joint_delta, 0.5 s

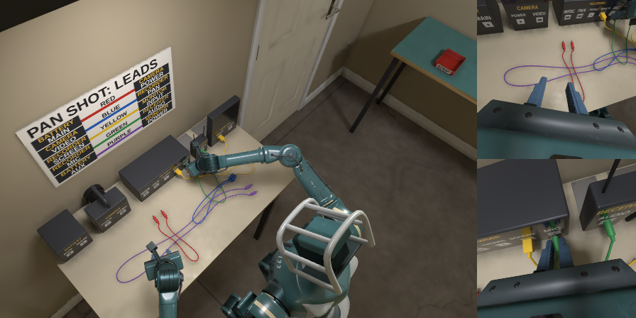R joints 110 10 -119 67 -96 54 64, 678 -58 51, 62 -1 -79, -1 -100 0, 11. L joints 108 83 -79 122 -83 76 17, 433 303 160, 56 -27 -79, -44 -90 0, 38. Torso joints 255. Base. Camera 90 465 1316, 30 -46 -83, -74 -67 10

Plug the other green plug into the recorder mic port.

R482485507448511497464489 L499499499498500499499500 B500500500
